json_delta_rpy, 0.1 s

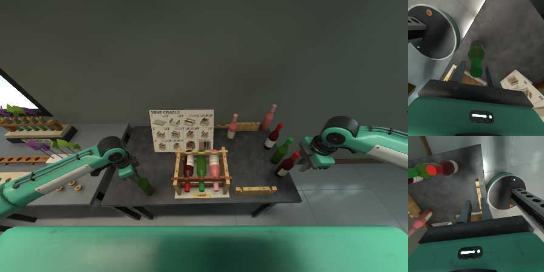R 402 -397 323, 0 0 -100, -100 -2 0, 23. L 405 320 227, 0 0 -100, 89 45 0, 48. Base. Head 0 49. Camera 132 0 826, 65 0 -76, 0 -100 0

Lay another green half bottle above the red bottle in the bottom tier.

{"left": {"position": {"x": -0.2, "y": -0.3, "z": -0.7}}}
